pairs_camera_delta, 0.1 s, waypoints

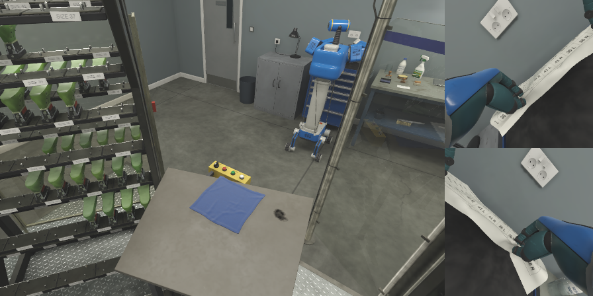R 1733 -1244 3226, 12 68 72, 56 -65 52, 0, tips 15 45 122, 22 55 126, 4 54 125. L 1554 -1319 3327, 13 69 72, -56 65 -52, 0, tips 16 -45 122, 21 -57 126, 4 -54 124. Base. Camera 1116, 0 -81 -59

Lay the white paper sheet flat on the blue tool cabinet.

R: position x=-16 y=+53 z=+8 rotation rx=+0.2 ry=-0.1 rz=-0.2 thumb thumb_x=+2 thumb_y=+9 thumb_z=-3 index index_x=-1 index_y=-10 index_z=-4 middle middle_x=+0 middle_y=-4 middle_z=-2 | L: position x=-16 y=+52 z=+8 rotation rx=+0.4 ry=+0.0 rz=+0.0 thumb thumb_x=+0 thumb_y=-8 thumb_z=-3 index index_x=-1 index_y=+11 index_z=-4 middle middle_x=+0 middle_y=+3 middle_z=-2 | base forward=+0 left=+0 turn_left=+0.0
